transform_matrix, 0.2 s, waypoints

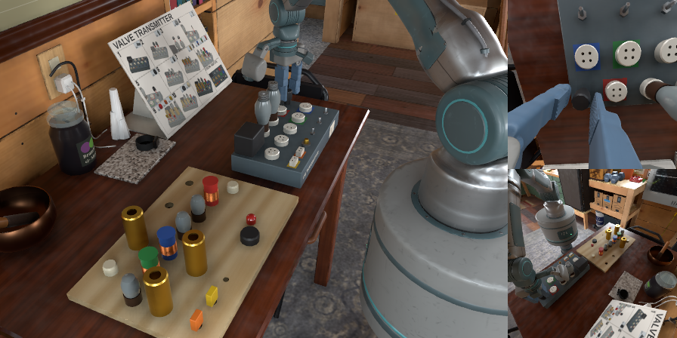R 616 -313 86, 0 0 -100, 14 99 0, 36. Camera -32 693 696, 48 -64 -59, -80 -60 0
matrix: -0.991 0.137 0.001 0.616 0.137 0.991 -0.003 -0.313 -0.001 -0.003 -1.000 0.086; gripper: 0.036

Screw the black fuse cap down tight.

matrix: -0.990 0.140 0.001 0.615 0.140 0.990 -0.003 -0.317 -0.001 -0.003 -1.000 0.088; gripper: 0.000
